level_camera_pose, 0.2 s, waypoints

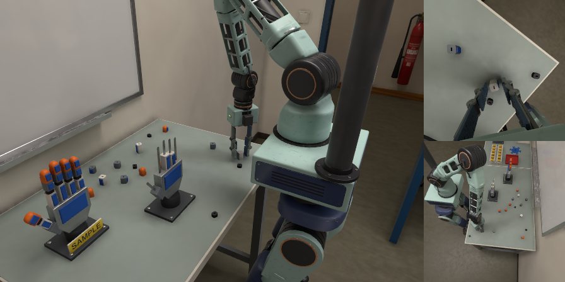R 113 612 1034, 1 100 0, 93 0 36, 38. Base. Camera 644, 0 48 88, 100 -1 0
R528653508501600500593500536038 B500500500

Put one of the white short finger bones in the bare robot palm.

R528653508501600499593500536000
